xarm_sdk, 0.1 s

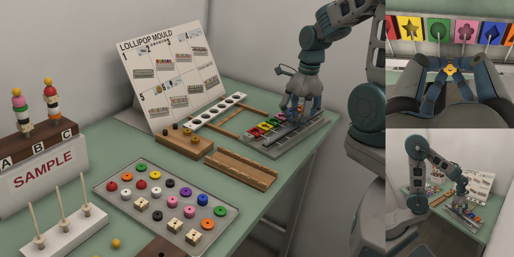R 447 -207 910, 0 0 -100, -76 -65 0, 19, tips 0 -18 157, 20 0 157, 0 20 158, -19 0 157. Base. Camera 143 758 1434, 51 -68 -52, -79 -62 4
arm.set_servo_cartesian([446.5, -206.8, 909.5, 179.9, 0.2, -49.2])
arm.set_gripper_position(102)
arm.move_thumb(0.0, -18.5, 157.5)
arm.move_index(19.7, 0.0, 156.8)
arm.move_middle(0.0, 19.8, 157.6)
arm.move_ring(-18.8, 0.0, 157.4)
base.move(0.0, 0.0, 0.0)

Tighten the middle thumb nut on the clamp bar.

arm.set_servo_cartesian([445.6, -206.7, 910.4, 179.9, 0.3, -51.4])
arm.set_gripper_position(24)
arm.move_thumb(0.0, -5.3, 150.9)
arm.move_index(2.8, 0.0, 147.6)
arm.move_middle(0.0, -0.3, 147.0)
arm.move_ring(0.3, 0.0, 147.1)
